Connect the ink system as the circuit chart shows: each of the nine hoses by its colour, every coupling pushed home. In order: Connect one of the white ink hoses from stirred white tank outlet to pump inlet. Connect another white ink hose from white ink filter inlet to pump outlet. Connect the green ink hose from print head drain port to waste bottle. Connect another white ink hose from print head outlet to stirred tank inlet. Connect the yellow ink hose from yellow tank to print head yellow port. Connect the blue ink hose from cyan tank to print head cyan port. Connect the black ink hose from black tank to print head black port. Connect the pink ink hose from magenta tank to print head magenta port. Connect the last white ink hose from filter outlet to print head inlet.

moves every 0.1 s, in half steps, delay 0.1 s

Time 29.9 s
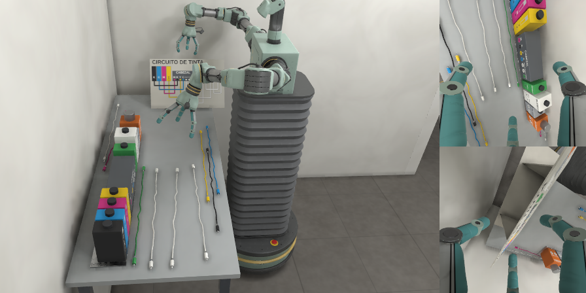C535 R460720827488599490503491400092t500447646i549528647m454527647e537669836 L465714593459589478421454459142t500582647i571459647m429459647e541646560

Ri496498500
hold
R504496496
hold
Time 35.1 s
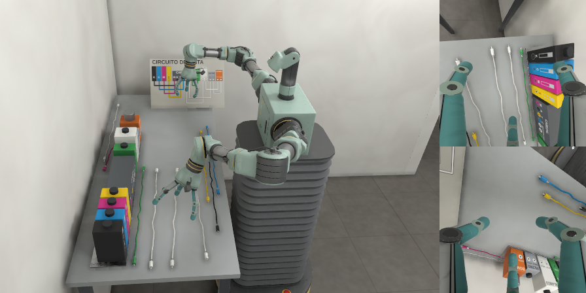C535 R465751739488599490504491401089t500447646i546526647m454526646e542699749 L472745506460589478422454458142t500582647i571459647m429459647e547677473

R502548498e496550498 L502548498e496552502
R502540498e494548498 L502542498e498548502
R502530498e494540498 L502530498e500540502
L502516498
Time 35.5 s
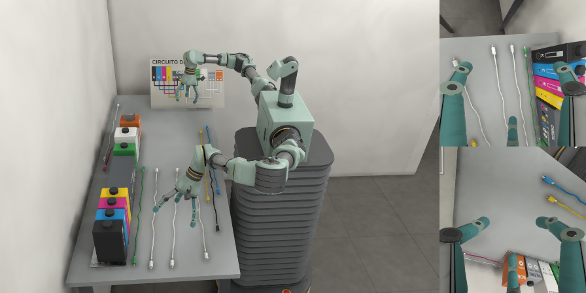C535 R465759739488599490504491401089t500447646i546526647m454526646e542708749 L472753506460589478422454458142t500582647i571459647m429459647e547685473

hold
hold
hold
hold
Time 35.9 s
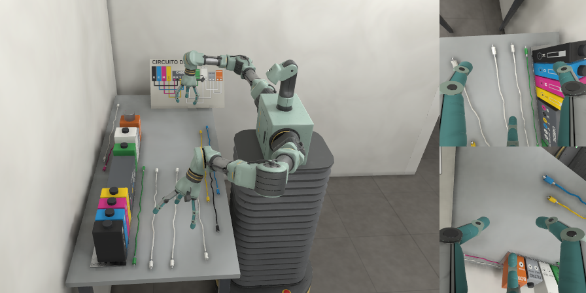C535 R465759739488599490504491401089t500447646i546526647m454526646e542709749 L472754506459589478422454458142t500582647i571459647m429459647e547686473

hold
R500510470509500491500t500504500i496498500m504498500 L502518478500488502500t500496500i496502500m504502500e494526494
R498520436519500481500t500512500i490494500m511494500 L501538454498474504500t500488500i490506500m510506500e495548486
R495530399527500480500t500512500i490494500 L501556434496462506500t500488500i490506500m510506500e491566483
R494532379531500484500t500512500i490494500m510494500 L497562428495456508500t500490500i491506500m509506500e487566487
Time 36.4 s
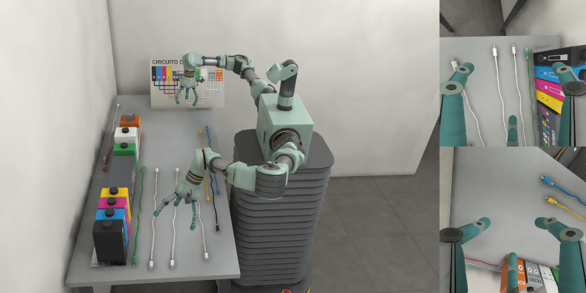C535 R465762734494600496503497400076t500454646i540523647m460523647e536706747 L472757502461588474426453452133t500574647i564463647m436463647e547692472

R495528367533500492500t500512500i490494500m510494500 L499554434493456508500t500493500i491505500m509505500e482556493
R497522362530500496500t500512500i489494500m510494500 L500538444493456508500t500495500i490505500m510505500e478538500
R500514360530498500500t500512500i489494500m510494500 L499522458493458508500t500495500i490505500m510505500e476516506
R502508360528498502500t500512500i489494500m510494500 L498512468494458506500t500494500i490505500m510505500e467510512
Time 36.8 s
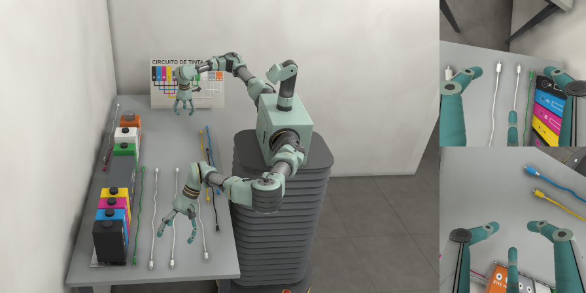C535 R464767712500599516503516401049t500469646i529516647m472516647e521699739 L471766490466586461443448436109t500565647i553469647m447469647e545700471

R502506360526498502500t500508500 L498506478492462505500t500493500i490506500m510506500e463506515
R500504360524500502500t500508497i489493496m511494496 L497506484492462503500t500492500i490506500m510506500e459506517
R500504358524500502500t500502500i497498500m502499500 L499506490494466504500t500492500i490506500m510506500e458496521
R500504358522500502500t500506498i491495497m508495497 L498504496494466504500t500492500i490506500m510506500e454490525
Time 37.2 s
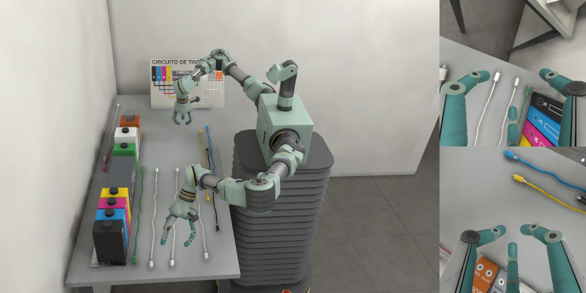C535 R463768685499594533504533406023t500480645i516509645m483510645e503690720 L470768486475583450462444426084t500555647i541476647m459476647e539700473

R502504360522498502500t500516493i481489489m519489489 L500504502494468502500t500492500i490506500m510506500
R502506360520500501500t500501500i497499499m502499499 L500504506494468502500t500492500i489506500m511506500e450498529
R501508362520498501500t500509496i488493493m511493494 L499508512494470502500t500489500i489507500m511506500
R500510360520500501500t500490505i511507506m490506506 L497510516494470502500t500488500i489507500m511507500
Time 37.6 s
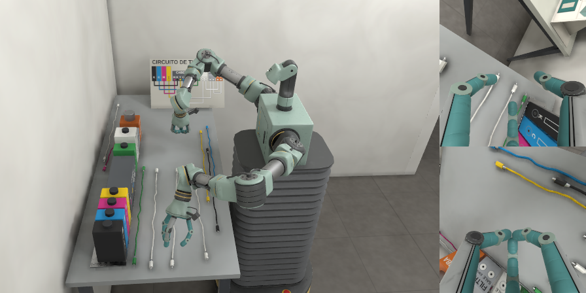C535 R463769661498589545504545411005t500487643i508504641m491505641e488684692 L470769486484581443478441423059t500545647i529483647m471483647e531699477

R499514362520498501500m492505505 L497514520494472502500t500488500i489507500m511507500e448504535
R501518362518500501500 L497516522494472502500t500487500i495503500m505503500e447500538
R501520364518498501500 L498518526494474502500t500487499i495503499m506503499e447502540
R501518364516498501500i502501501 L498516528494474500500t500487499e447504542
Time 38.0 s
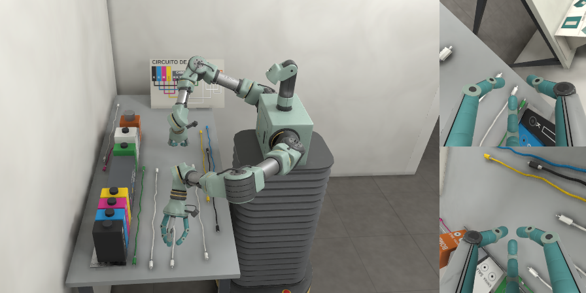C535 R462772637497583556504556417022t500480646i516510646m483510646e482685661 L469773489493578438491438422034t500529647i520489647m480488647e523698483

R501520366516498501500e501554340 L500518532496474500500t500496498i493504497m507504497e451518539
R501524374514500501500e503578362 L498522530496476500500t500488495i481511490m519511490e454522535
R502540408512500501500e498592406 L498536524498482500500t500498500i499500500m500501500
R502550448e493590449 L499546516498490500500t500489497i490506495m510506495
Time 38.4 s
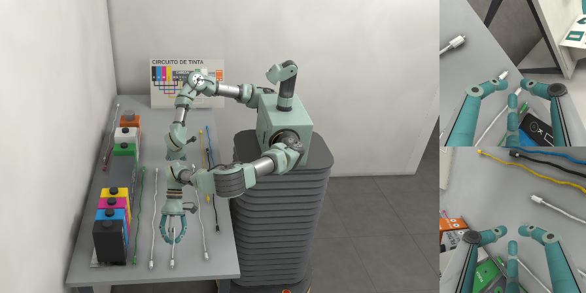C535 R462776618497578563505563422024t500480647i517510646m483510646e483695637 L469776493501577436501436423011t500520644i509495642m491495642e516701489

R501540482e493562481 L501538510t500504503i510494505m490494505
R502522498e496532496 Lt500499500i499500500m501500500
Re498514500 Lt500504503i509495504m491495504
hold
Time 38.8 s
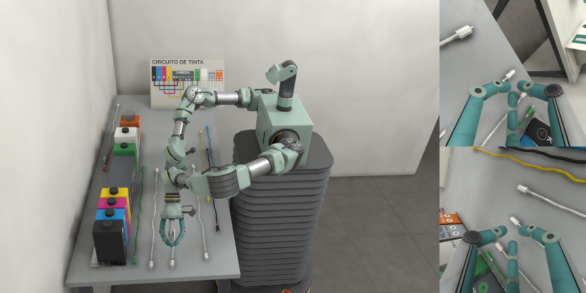C535 R462782613497577564505564424024t500480647i517510646m483510646e482702635 L469782495503577436503436423015t500519645i512493644m488493644e514704491

hold
R501514514 L503516488
R500534526 L502534476
R502550534 L504552468
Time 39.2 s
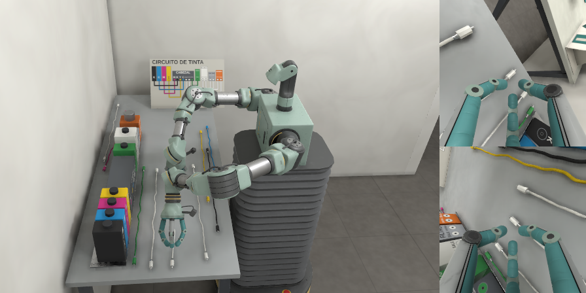C535 R462783614497577564504564424024t500480647i517510646m483510646e481704636 L469783493503577436503436423023t500520647i517490646m483491646e514706490

R502556532 L504556470
R502554522 L505556480
R503550514 L505550490
R502534506 L504532498
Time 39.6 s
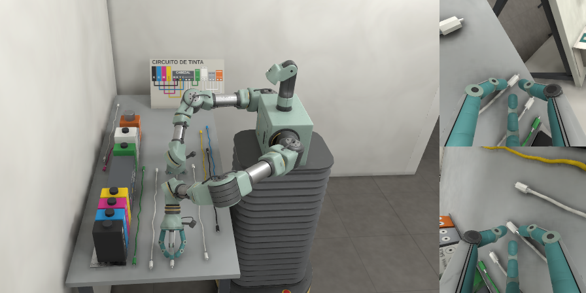C535 R462794619497577564505564424024t500480647i517510646m483510646e480711639 L469795488503577436503436423023t500520647i517491646m483491646e515713488

hold
Li501496502m499496502
Ri501505502m499505502 Li501494503m499494503
Ri502506503m499506503
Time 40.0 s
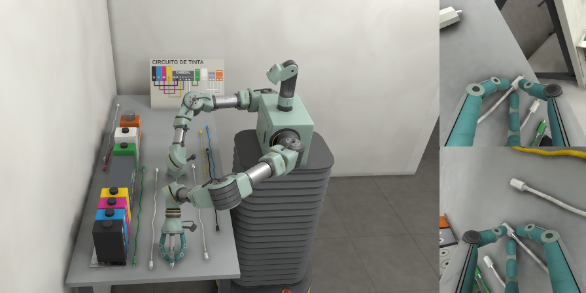C535 R462795619496577564504564423020t500480647i516506645m484506645e480712638 L469795489503577436504436423020t500520647i516495645m484495645e515714488

R502506504i502507503m498507503 Li489502501m511502501
Ri502508503m498508503 Li481507489m519507489
Ri502509503m497509503
Ri502510503 Li490502493m511502493
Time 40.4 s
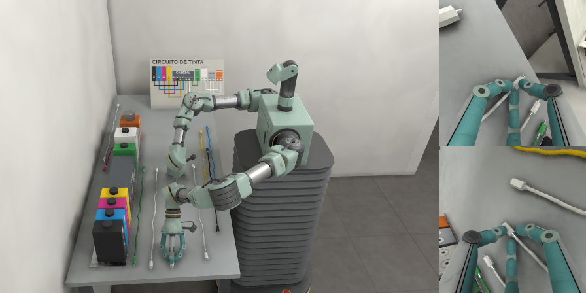C535 R462795619496577564504564424020t500480647i516505645m484506645e480712638 L469796488503577436503436423010t500520647i509499643m491499643e515715488

Rm496511504 Li490500495m510500495
Ri503512504m496511504
Ri503512504m496512504 Li489501494
Ri503513504m495513504 Li488502493m511501494
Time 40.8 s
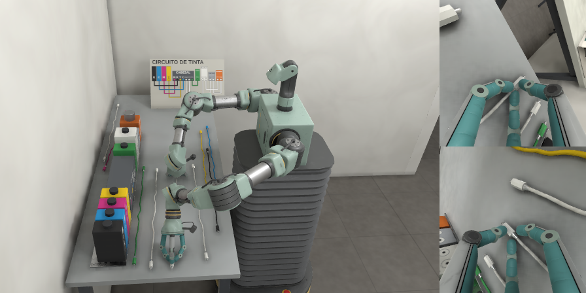C535 R462795619496576564504564424020t500480647i516507646m485507646e480712639 L469796488503576436503436424010t500520647i509499642m491499643e514715489

Ri503514504m495513504
Rm494514504
Ri503515503
Ri504515503m494514504
Ri504515503m493515504
Ri504516503m493515504
Ri493499501m506499501
Ri483492492m517491491
hold
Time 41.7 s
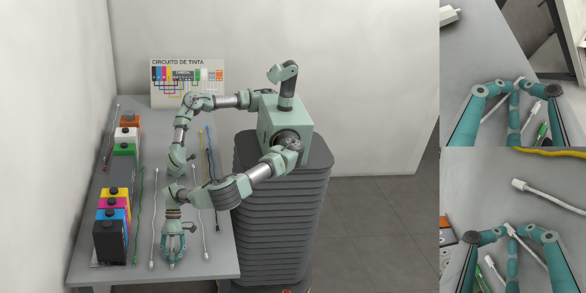C535 R462796619497577564505564424010t500480647i510503644m491503644e480712638 L469796488503576436503436424010t500520647i509499642m491499642e514715489

Ri490496494m511495493
Ri492501498m509500497
Ri492501498m509499496
Ri491500498m510498496
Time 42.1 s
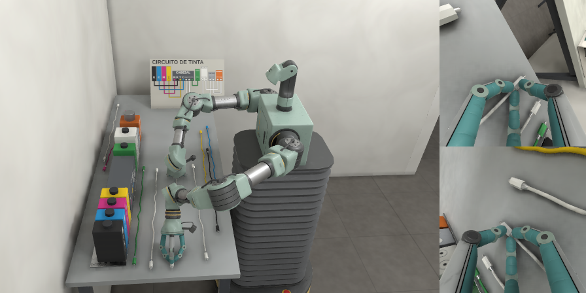C535 R462796619496577564505564424010t500479647i509502644m491502643e480713639 L469796488503576436503435424010t500520647i509499642m491499642e515714488

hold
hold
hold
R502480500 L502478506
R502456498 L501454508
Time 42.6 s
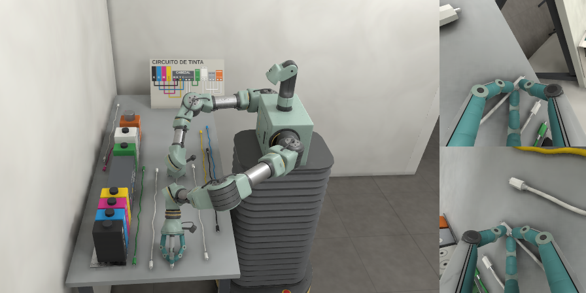C535 R462796619497577564505564424010t500479647i509502644m491502644e480713639 L469796488503576436503436424010t500520647i509499642m491499642e515714488

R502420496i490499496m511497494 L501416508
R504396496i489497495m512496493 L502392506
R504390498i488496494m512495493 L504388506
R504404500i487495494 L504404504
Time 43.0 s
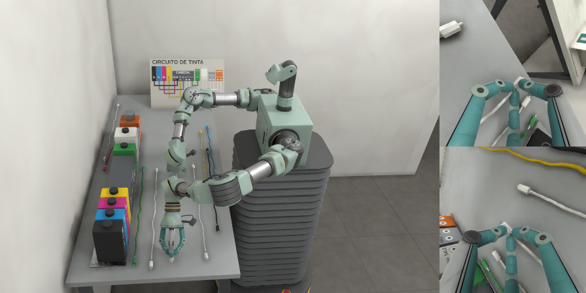C535 R462783618496577564504564423008t500480647i509501645m492500643e481700639 L469783489503577436503436423009t500520647i509499642m491499642e517704487

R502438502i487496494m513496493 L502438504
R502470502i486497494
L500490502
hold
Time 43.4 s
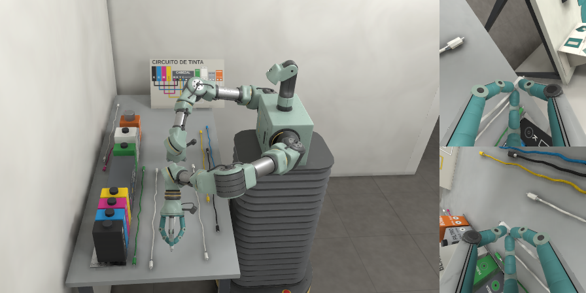C535 R462773618497577564505564423008t500480647i508499645m492498643e482694639 L469774489503577436503436423009t500520647i509499642m491499642e518700487

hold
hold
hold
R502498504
